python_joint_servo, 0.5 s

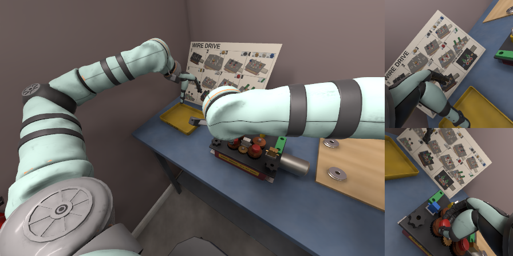R joints 124 20 -83 99 107 -108 143, 453 122 98, 1 0 -100, 100 -5 1, 14, tips 14 25 104, 20 51 105, 5 53 104. L joints 83 96 -56 107 111 -72 44, 553 344 142, 0 0 -100, -97 22 0, 81, tips 13 10 103, 20 -89 104, 5 -90 105. Torso joints 160. Base. Camera 189 53 416, 54 47 -70, 55 -83 -13
right.servo_j([2.156, 0.356, -1.449, 1.725, 1.862, -1.887, 2.504])
right.gripper.move(0.014)
right.move_thumb(0.014, 0.025, 0.104)
right.move_index(0.020, 0.051, 0.105)
right.move_middle(0.005, 0.053, 0.104)
left.servo_j([1.443, 1.667, -0.973, 1.862, 1.930, -1.260, 0.763])
left.gripper.move(0.081)
left.move_thumb(0.013, 0.010, 0.103)
left.move_index(0.020, -0.089, 0.104)
left.move_middle(0.005, -0.090, 0.105)
torso.move(0.160)
base.move(0.000, 0.000, 0.000)

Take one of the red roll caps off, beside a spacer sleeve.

right.servo_j([2.165, 0.362, -1.443, 1.722, 1.878, -1.890, 2.498])
right.gripper.move(0.000)
right.move_thumb(0.015, 0.047, 0.096)
right.move_index(0.019, 0.044, 0.102)
right.move_middle(0.005, 0.044, 0.101)
left.servo_j([1.444, 1.667, -0.973, 1.864, 1.930, -1.261, 0.766])
